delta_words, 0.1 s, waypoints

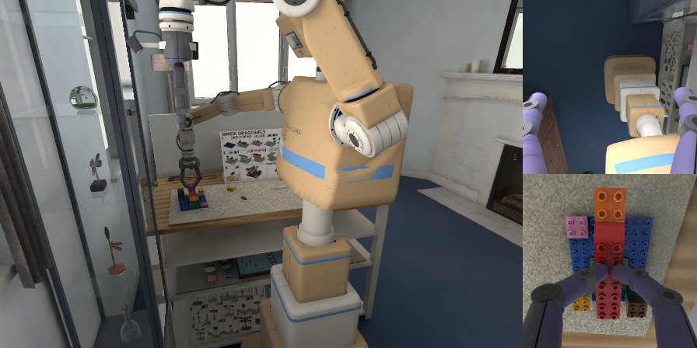R -325 536 1259, 0 100 0, -95 0 -30, 4, tips 0 -11 145, 0 10 146. L -158 96 590, -4 100 -1, -24 0 97, 126, tips 0 75 146, 0 -74 147. Base. Camera 641, 0 35 94, 100 1 0

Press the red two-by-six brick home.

R up 9 away 1 tipleft 1 open 1t500501501i500500501 L left 3 away 2 tipaway 0 B500500500
